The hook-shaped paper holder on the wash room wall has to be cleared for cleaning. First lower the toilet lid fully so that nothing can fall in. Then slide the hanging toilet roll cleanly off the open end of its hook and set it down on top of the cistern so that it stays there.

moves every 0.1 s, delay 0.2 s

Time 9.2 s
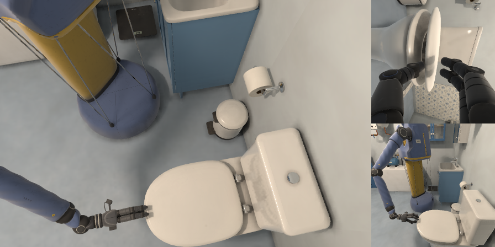C571 R454824257596520520520402504037t500468677i515527678m485528678e334704292

R500506500t500505499
R500505500t500506499
R501504501
R502504501
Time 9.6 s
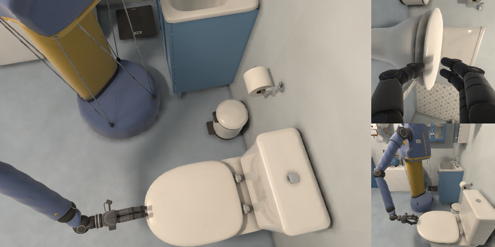C571 R453828257596521520520402504036t500469677i515527678m485528678e337708295

R502504501t500504499
R502504501t500502500
R502504502t500499501
R502504502t500497501
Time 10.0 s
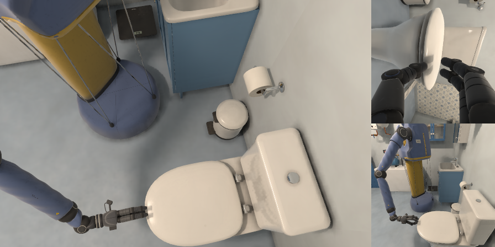C571 R453831257596521520520402504029t500476675i515527678m485528678e339710297

R503504502t500495502
R503504501t500494502
R501504500
Rt500498500
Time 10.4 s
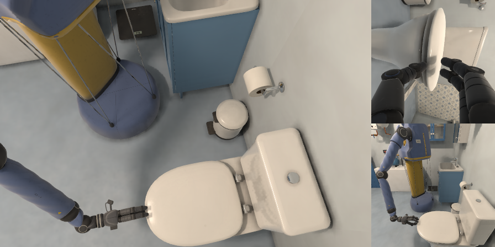C571 R454833257596521520520402504033t500472677i515527678m485528678e342712299

hold
R500498501
hold
hold
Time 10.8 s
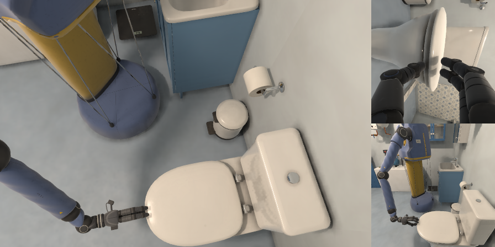C571 R453834257596521520520402504035t500470677i515527678m485528678e343713299

hold
R500497500
hold
hold
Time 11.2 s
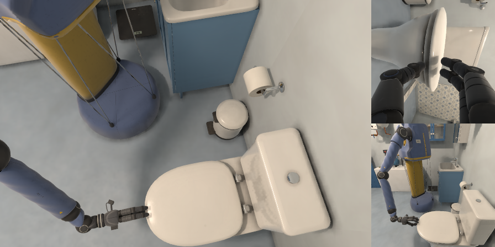C571 R454834257596521520520402504035t500470677i515527678m485528678e343713299

hold
R489498500t500492500i500508500m500508500
R476497500t500484500i500517500m500517500
R464493505t500477500i500524500m500524500
